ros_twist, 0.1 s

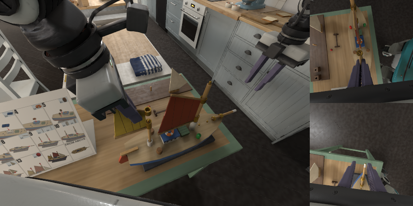R 573 -303 239, 1 1 -100, -85 -52 -1, 36. L 307 88 311, 14 -24 -96, -86 -51 0, 3. Base. Head 9 51. Camera 145 13 572, 62 10 -77, 16 -99 0

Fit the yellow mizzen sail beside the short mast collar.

right_twist: {linear: {x: 0.000, y: 0.000, z: 0.000}, angular: {x: 0.00, y: 0.00, z: 0.00}}
right_gripper: {position: 0.036}
left_twist: {linear: {x: 0.001, y: -0.001, z: -0.053}, angular: {x: 0.00, y: 0.00, z: 0.00}}
left_gripper: {position: 0.001}
cmd_vel: {linear: {x: 0.000, y: 0.000}, angular: {z: 0.00}}
head: {pan: 0.00, tilt: 0.00}
